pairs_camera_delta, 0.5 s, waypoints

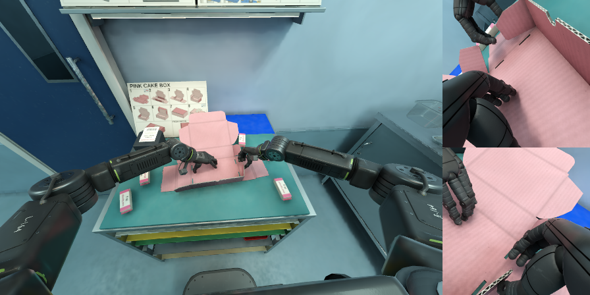R 98 71 670, -29 75 60, -38 -66 64, 28, tips 12 19 105, 18 59 105, 3 58 105, -10 59 102, -23 61 92. L -74 100 690, -1 63 78, -95 25 -21, 81, tips 13 9 102, 18 -89 104, 3 -89 105, -10 -90 102, -23 -88 86. Base. Head -5 46. Camera 1451, 0 -69 -72

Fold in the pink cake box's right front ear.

R: position x=-56 y=+16 z=-18 rotation rx=+0.2 ry=+0.1 rz=+0.1 grip=-3 thumb thumb_x=+0 thumb_y=+3 thumb_z=-1 index index_x=+0 index_y=+0 index_z=+0 little little_x=+0 little_y=+1 little_z=+0 | L: position x=-1 y=+11 z=+8 rotation rx=-1.3 ry=-0.9 rz=+1.4 grip=-10 thumb thumb_x=+1 thumb_y=-2 thumb_z=+1 index index_x=+0 index_y=+0 index_z=+0 middle middle_x=+4 middle_y=+11 middle_z=+2 ring ring_x=+0 ring_y=+0 ring_z=+0 little little_x=+0 little_y=+0 little_z=+1 | base forward=+0 left=+0 turn_left=+0.0 | head pan=-0.2 tilt=-0.1
